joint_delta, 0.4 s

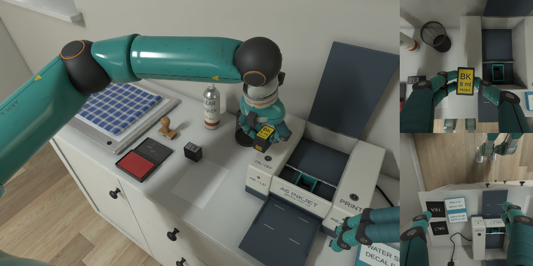R joints 118 97 -57 113 118 -111 -39, 400 -320 1073, 0 0 -100, 0 100 0, 126, tips 0 -75 146, 12 74 147, -12 74 147. L joints 131 32 -79 74 -92 86 -22, 598 -55 993, 34 -2 -94, -6 -100 0, 24, tips 0 19 145, 12 -22 146, -12 -22 146. Torso joints 384. Camera 179 -197 1422, 56 44 -70, 58 -81 -5

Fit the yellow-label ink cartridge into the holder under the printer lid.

L520391495374494503516485t500477490i500519493m500519493
